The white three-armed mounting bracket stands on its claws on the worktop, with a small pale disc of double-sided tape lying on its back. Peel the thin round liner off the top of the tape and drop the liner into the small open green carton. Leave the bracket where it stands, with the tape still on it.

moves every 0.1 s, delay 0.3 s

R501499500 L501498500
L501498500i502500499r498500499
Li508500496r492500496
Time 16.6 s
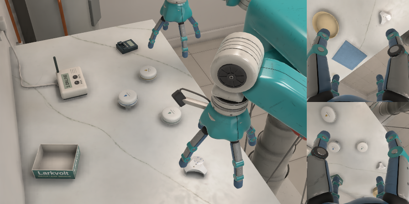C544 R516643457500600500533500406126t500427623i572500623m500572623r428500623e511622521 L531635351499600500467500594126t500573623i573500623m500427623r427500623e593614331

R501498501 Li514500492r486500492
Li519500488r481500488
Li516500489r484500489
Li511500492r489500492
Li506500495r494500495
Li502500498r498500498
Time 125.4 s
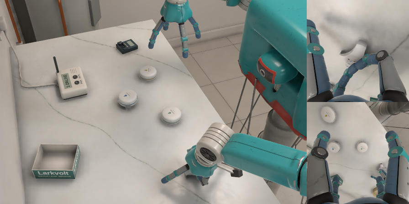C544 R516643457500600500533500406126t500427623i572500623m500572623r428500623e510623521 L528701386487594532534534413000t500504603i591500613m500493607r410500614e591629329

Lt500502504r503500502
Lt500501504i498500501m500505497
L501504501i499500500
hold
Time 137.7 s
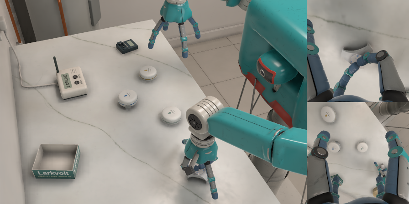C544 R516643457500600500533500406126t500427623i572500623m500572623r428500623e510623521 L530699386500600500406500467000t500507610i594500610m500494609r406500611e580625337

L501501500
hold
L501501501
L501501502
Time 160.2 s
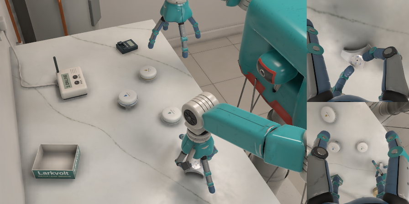C544 R516643457500600500533500406126t500427623i572500623m500572623r428500623e510623521 L529700390502600501406502466027t500521611i594500610m500480611r404500609e577626340

L501500500
L502501500t500499500i502500498
Lt500497499i501500499m500503499r501500501
L501499501t500499500i502500498m500500501r500500499
L501499501t500498499i501500499m500503499r501500500
Lt500498500i503500497m500503500r499500499
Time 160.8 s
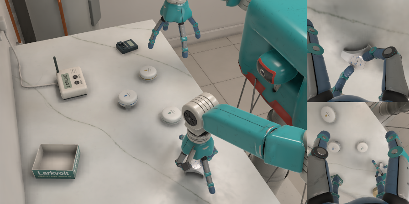C544 R516643457500600500533500406126t500427623i572500623m500572623r428500623e510623521 L529700390502600501406502466027t500520611i594500610m500480611r404500609e578627340

L501499500t500499500i503500498m500502499
Lt500499500i501500499m500503499r499500499
Li503500497m500501500r497500497
Lt500499499i500500499m500503499r499500499
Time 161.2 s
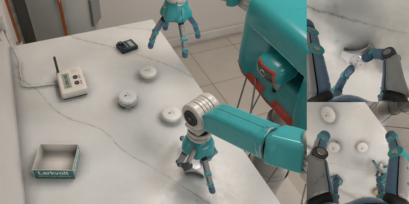C544 R516643457500600500533500406126t500427623i572500623m500572623r428500623e510623521 L529700390502600501406502466022t500518610i593500611m500482611r407500611e578627340

Lt500498500i502500498m500501501r497500497
Lt500499500i501500500m500502500r497500498
Lt500498501i502500499m500500501r497500497
Lt500499500i499500501m500502499
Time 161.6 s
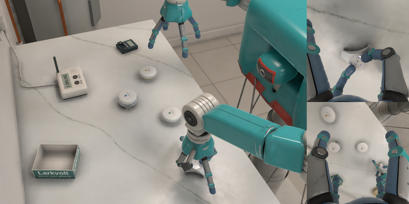C544 R516643457500600500533500406126t500427623i572500623m500572623r428500623e510623521 L529700390502600501406502466019t500517610i595500610m500485610r407500611e578627340

Lt500499501i499500500m500500501r498500498
hold
Li501500499m500499501
hold
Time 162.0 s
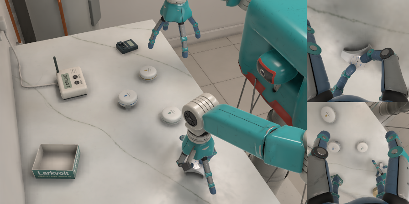C544 R516643457500600500533500406126t500427623i572500623m500572623r428500623e510623521 L529700390502600501406502466016t500515611i596500609m500486611r405500610e578627340

hold
hold
hold
hold
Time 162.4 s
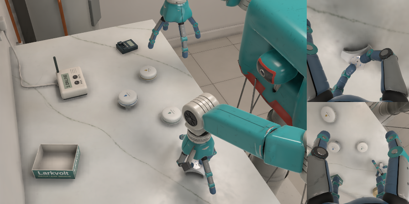C544 R516643457500600500533500406126t500427623i572500623m500572623r428500623e510623521 L529700390502600501406502466016t500514611i596500608m500486611r404500609e578627340

L501498500
Lt500504501m500497500
hold
L501497501t500505500
hold
L501498500t500504500m500497500
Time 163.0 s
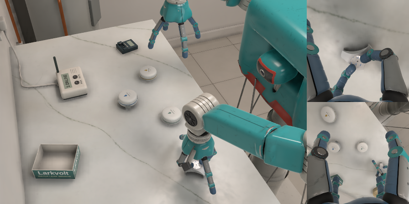C544 R516643457500600500533500406126t500427623i572500623m500572623r428500623e510623521 L529700390502600501406502466018t500516611i596500608m500484611r404500609e578627340

Lt500501500
hold
L501499501t500499500
hold
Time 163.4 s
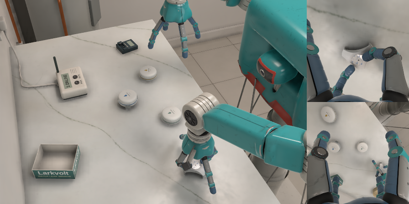C544 R516643457500600500533500406126t500427623i572500623m500572623r428500623e510623521 L529700390502600501406502466025t500520611i596500608m500482611r404500609e578627340

hold
L501499500
hold
hold
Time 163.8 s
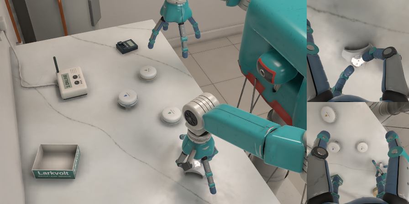C544 R516643457500600500533500406126t500427623i572500623m500572623r428500623e510623521 L529700390502600501406502466026t500520611i596500608m500480611r404500609e578627340

hold
hold
hold
hold
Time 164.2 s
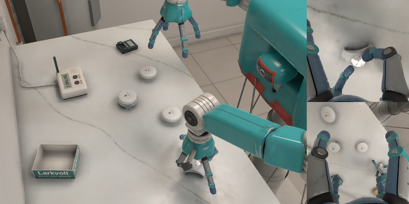C544 R516643457500600500533500406126t500427623i572500623m500572623r428500623e510623521 L529700390502600501406502466026t500519611i596500608m500480611r404500609e578627340

hold
hold
Lt500501501
hold
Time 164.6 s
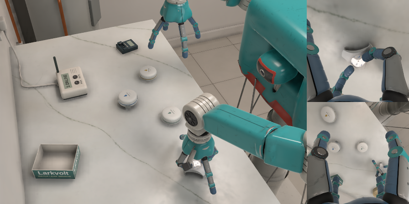C544 R516643457500600500533500406126t500427623i572500623m500572623r428500623e510623521 L529700390502600501406502466026t500519611i596500608m500480611r404500609e578627340

hold
hold
hold
hold
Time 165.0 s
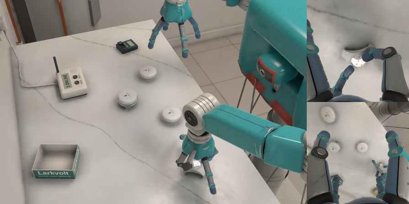C544 R516643457500600500533500406126t500427623i572500623m500572623r428500623e510623521 L529700390502600501406502466026t500519611i596500608m500480611r404500609e578627340

hold
hold
hold
hold
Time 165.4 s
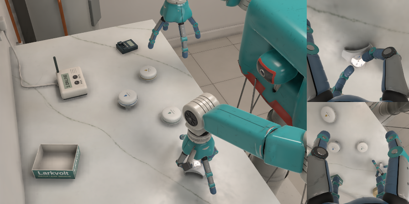C544 R516643457500600500533500406126t500427623i572500623m500572623r428500623e510623521 L529700390502600501406502466026t500519611i596500608m500480611r404500609e578627340

hold
hold
hold
hold
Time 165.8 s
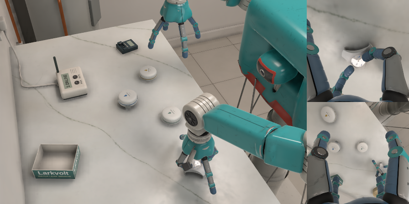C544 R516643457500600500533500406126t500427623i572500623m500572623r428500623e510623521 L529700390502600501406502466026t500519611i596500608m500480611r404500609e578627340

Lt500502501
hold
hold
hold
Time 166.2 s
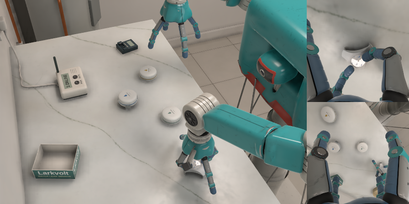C544 R516643457500600500533500406126t500427623i572500623m500572623r428500623e510623521 L529700390502600501406502466026t500519611i596500608m500480611r404500609e578627340

hold
Lt500501502
Lt500500501
Lt500499500
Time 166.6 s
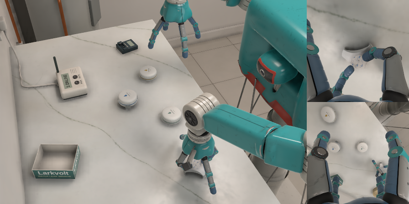C544 R516643457500600500533500406126t500427623i572500623m500572623r428500623e510623521 L529700390502600501406502466027t500520611i596500608m500480611r404500609e578627340

hold
L500499501500499500500
L500498501500496500500
L500498501500495500500m500501500
Lt500498499i497500502m500504498r503500502
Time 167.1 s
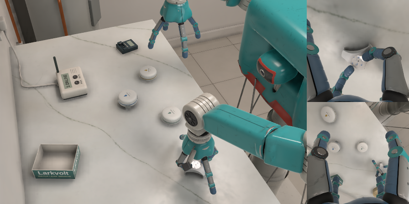C544 R516643457500600500533500406126t500427623i572500623m500572623r428500623e510623521 L529700390502600501406502466026t500520611i596500608m500480611r404500609e578627340

Li495500504r505500504
Lt500498499
Li497500503m500502499r503500503
Lt500498501i504500497m500501502r496500497
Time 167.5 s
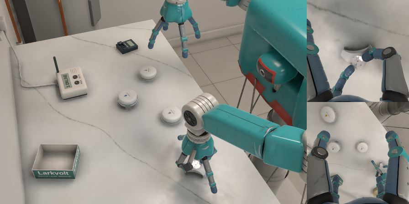C544 R516643457500600500533500406126t500427623i572500623m500572623r428500623e510623521 L529700390502600501408502461024t500519611i595500610m500482611r405500610e577627340

Lt500500501i504500497m500500501r496500497
Lt500499500i499500500m500502500r501500500
Li501500499m500501500r498500498
Lt500498499i499500501m500503499r501500501
Li497500502r503500502
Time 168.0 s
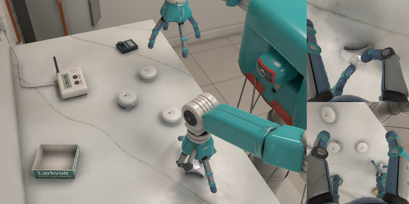C544 R516643457500600500533500406126t500427623i572500623m500572623r428500623e510623521 L529700390502600501408502461019t500517611i595500610m500484611r406500610e577627340

Lt500499500i501500499m500501500r499500499
Lt500499500i499500501m500502499r501500501
Lt500500501i504500497m500499501r496500497
hold
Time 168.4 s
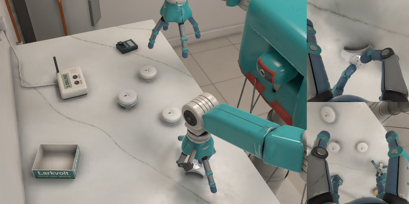C544 R516643457500600500533500406126t500427623i572500623m500572623r428500623e510623521 L529700390502600501408502461015t500515610i593500612m500486610r407500612e577627340

Lt500500501i502500498
hold
hold
Li502500498
hold
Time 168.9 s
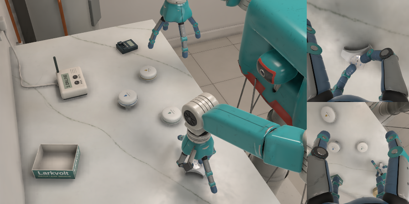C544 R516643457500600500533500406126t500427623i572500623m500572623r428500623e510623521 L529700390502600501408502461016t500515611i596500609m500486611r404500609e577627340

hold
hold
Lt500507500m500493500
Lt500508500
Lt500509500
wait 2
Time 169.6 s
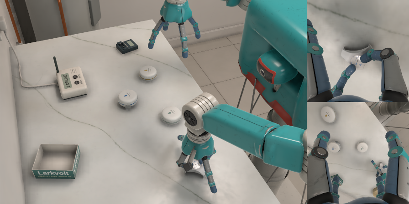C544 R516643457500600500533500406126t500427623i572500623m500572623r428500623e510623521 L529700390502600501408502461021t500517611i595500610m500483611r404500609e577627340

L501499500500500501500t500502501
Lt500495501i501500499m500505500
hold
hold
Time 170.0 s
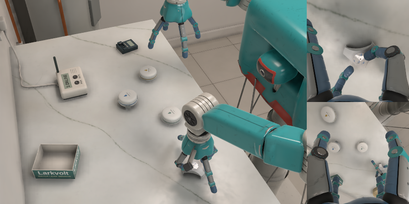C544 R516643457500600500533500406126t500427623i572500623m500572623r428500623e510623521 L529700390502600501408502461031t500524610i595500610m500479611r404500609e577627340

Lt500496500m500503500
Lm500502500
Lt500497500i502500498
Lt500501500i501500499m500503499
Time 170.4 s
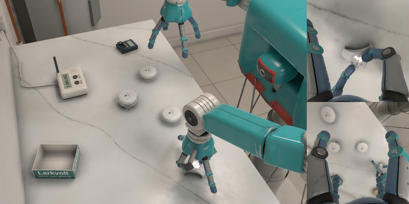C544 R516643457500600500533500406126t500427623i572500623m500572623r428500623e510623521 L529700390501600501408501461022t500518611i594500610m500484611r404500609e578627340

Lt500501500i499500500m500503498r502500502
Lt500500499i498500501m500504498r504500503
Lt500499500
Li499500500r503500503
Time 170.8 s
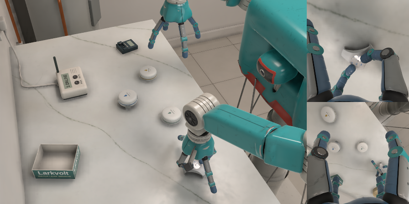C544 R516643457500600500533500406126t500427623i572500623m500572623r428500623e510623521 L529700390501600501408501461018t500516610i594500611m500484611r404500609e578627340

Lr505500503
Lm500502499r505500504
Lr504500503
Lt500499500r502500502
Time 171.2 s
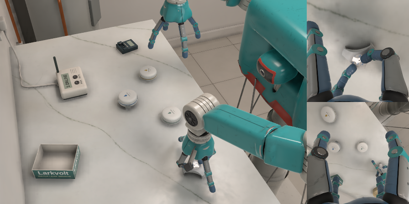C544 R516643457500600500533500406126t500427623i572500623m500572623r428500623e510623521 L529700390501600501408501461015t500516610i588500615m500487610r408500612e578627340

hold
Lr501500500
L501498501r498500498
L501497501m500502500
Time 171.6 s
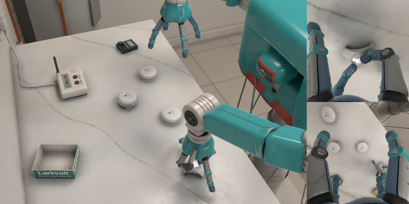C544 R516643457500600500533500406126t500427623i572500623m500572623r428500623e510623521 L529700390501600501408501461014t500515610i587500616m500488609r412500615e578627340

L501496500m500500501r501500500
L501496500t500500501i508500494m500496502r492500494
hold
Lt500500501
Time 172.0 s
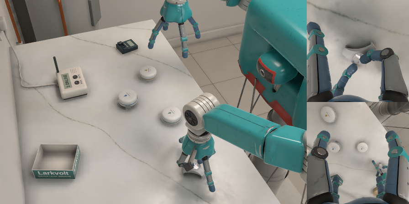C544 R516643457500600500533500406126t500427623i572500623m500572623r428500623e510623521 L529700390501600501408501461012t500515610i587500616m500489609r411500614e578627340

Li503500497
Li503500497
L501499500501500499500i503500497
L500499500502500497500i503500497
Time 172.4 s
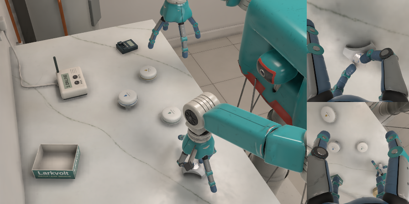C544 R516643457500600500533500406126t500427623i572500623m500572623r428500623e510623521 L529700390501600501408501461016t500515611i593500611m500486611r405500609e578626340

L500500500501500497500
L501500501500500498500
hold
hold
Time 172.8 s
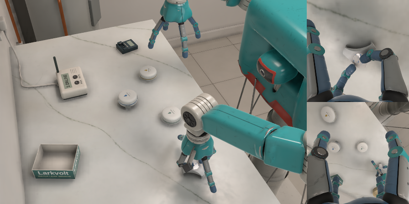C544 R516643457500600500533500406126t500427623i572500623m500572623r428500623e510623521 L529700390504600502408504461016t500515611i592500612m500485611r404500609e578627340

hold
Lt500501501
L501499500
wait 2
L501498500t500501502
L501497500t500506502m500496500
L498497499t500509502m500494500
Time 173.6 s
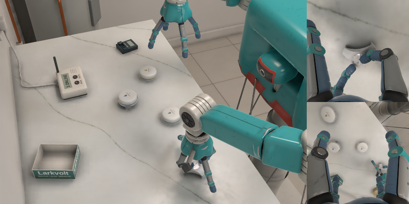C544 R516643457500600500533500406126t500427623i572500623m500572623r428500623e510623521 L529700390505600502408505461016t500514610i592500612m500485611r404500609e577627340

L496497498t500510501m500494500
L497498498t500508500
hold
L501499500
L501500501t500501500
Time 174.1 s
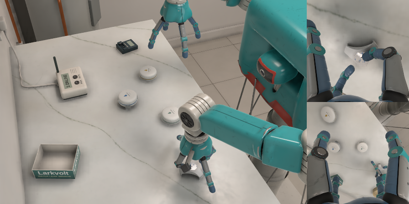C544 R516643457500600500533500406126t500427623i572500623m500572623r428500623e510623521 L528700390505600502408505461027t500521612i592500612m500481611r404500609e577627340

Lt500498500
Lt500497500
L501500500t500497501
Lt500498501
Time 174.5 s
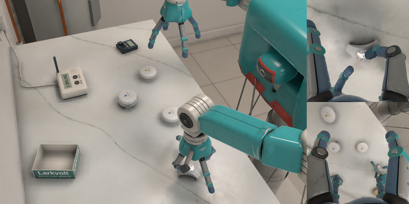C544 R516643457500600500533500406126t500427623i572500623m500572623r428500623e510623521 L528700389505600502408505461034t500526611i592500612m500479611r404500609e577627340

Lt500498501
hold
hold
hold
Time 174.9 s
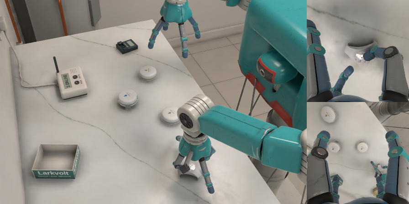C544 R516643457500600500533500406126t500427623i572500623m500572623r428500623e510623521 L528700389504600502408505461030t500522611i592500612m500479611r404500609e577628340

Lt500501501
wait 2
L502499501t500502502
L503499501
L504499502
L504499503
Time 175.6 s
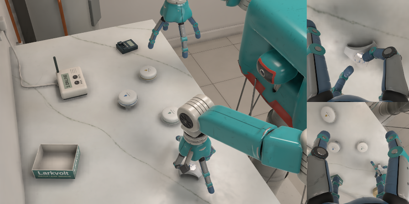C544 R516643457500600500533500406126t500427623i572500623m500572623r428500623e510623521 L528700389504600502408505461028t500520611i592500612m500479611r404500609e577628340

L505500503t500502501
L505500503
L505500503
L505499503
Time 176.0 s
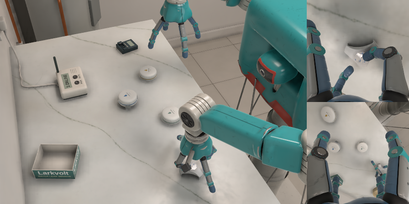C544 R516643457500600500533500406126t500427623i572500623m500572623r428500623e510623521 L529700390504600502408505461029t500521611i592500612m500479611r404500609e577627340

L505499503
L504500502
hold
hold
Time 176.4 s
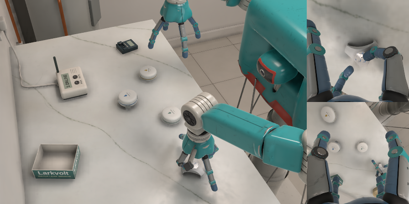C544 R516643457500600500533500406126t500427623i572500623m500572623r428500623e510623521 L530700391504600502408505461030t500522611i592500612m500479611r404500609e577627340

hold
Lt500500502
hold
hold
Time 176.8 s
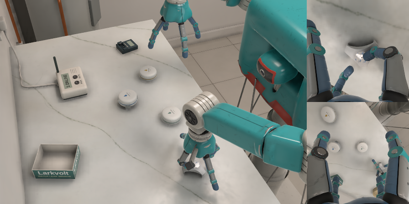C544 R516643457500600500533500406126t500427623i572500623m500572623r428500623e510623521 L531700392504600502408505461030t500522611i592500612m500479611r404500609e577627340

hold
L502498500
L501497500
L501496500t500502501
L500496500
L497497499t500501500
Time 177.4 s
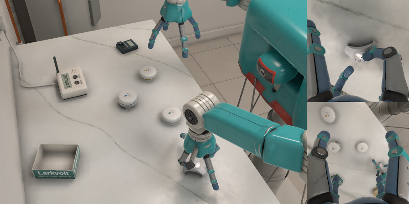C544 R516643457500600500533500406126t500427623i572500623m500572623r428500623e510623521 L531700392504600502408505461029t500521612i592500612m500479611r404500609e577627340

L494498497t500499499
L495499498
L498500500t500499499
L501500501
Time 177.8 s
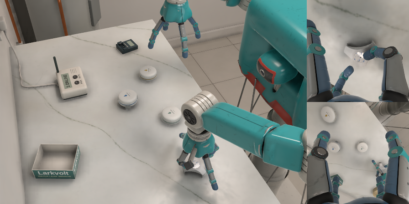C544 R516643457500600500533500406126t500427623i572500623m500572623r428500623e510623521 L530699391505600502408505461030t500522613i592500612m500479611r404500609e577627340

L501500500
L501500500
L501500500
hold
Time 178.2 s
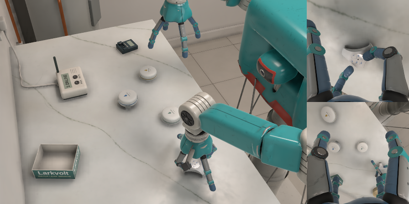C544 R516643457500600500533500406126t500427623i572500623m500572623r428500623e510623521 L529700391505600502408505461029t500521611i592500612m500479611r404500609e577627341

hold
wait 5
L501499500499500502500
L500500500498500504500
L500500500499500504500
